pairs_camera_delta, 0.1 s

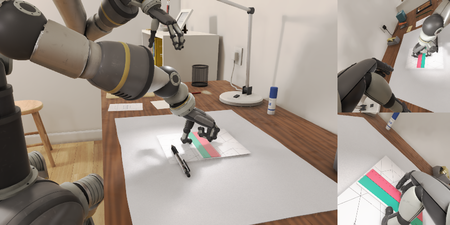R 81 82 742, -1 94 35, 97 -7 22, 28, tips 13 13 91, 13 69 91, 5 38 54, -8 35 49, -18 34 44. L -15 -206 861, 0 95 32, -85 -17 50, 81, tips 13 10 103, 18 -89 104, 3 -89 105, -11 -90 102, -24 -88 86. Camera 320, 0 -95 -32

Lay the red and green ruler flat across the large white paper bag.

R: position x=+0 y=+6 z=+2 grip=-15 thumb thumb_x=+0 thumb_y=+4 thumb_z=-1 index index_x=+0 index_y=-6 index_z=-1 middle middle_x=+0 middle_y=+0 middle_z=+0 ring ring_x=+0 ring_y=+0 ring_z=+0 little little_x=+0 little_y=+0 little_z=+0
